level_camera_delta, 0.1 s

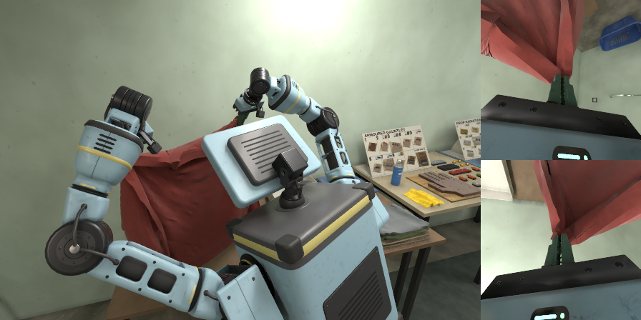R -20 238 956, -39 77 51, -79 0 -61, 4. L -358 235 629, -49 77 42, -65 0 -76, 3. Base. Camera 906, -4 40 92, 100 9 0

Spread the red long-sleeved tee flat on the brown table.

R500500501500500500499 L500500501500500500498 B489468536
